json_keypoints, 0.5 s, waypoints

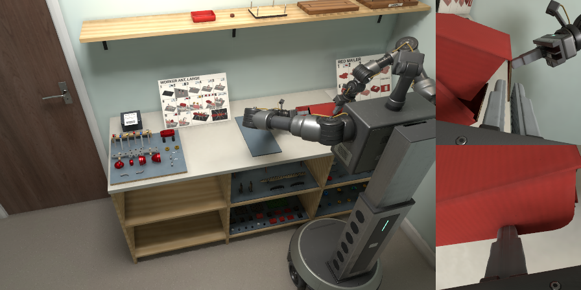R 489 -88 944, 26 18 -95, -4 -98 -20, 0. L 528 84 945, -7 -100 -1, -76 4 65, 9. Base. Camera -801 983 2037, 72 -20 -66, -27 -96 0
{"right": {"points": [457.9, -110.3, 1057.9, 489.7, -78.7, 946.1, 489.0, -98.2, 942.2]}, "left": {"points": [535.6, 203.3, 945.9, 516.9, 84.1, 953.9, 538.7, 82.9, 935.2]}, "base": [0.0, 0.0, 0.000]}

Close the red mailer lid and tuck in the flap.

{"right": {"points": [458.6, -110.8, 1057.0, 490.4, -79.3, 945.2, 489.6, -98.9, 941.2]}, "left": {"points": [581.0, 202.3, 964.4, 556.3, 83.8, 966.9, 581.2, 82.4, 947.4]}}
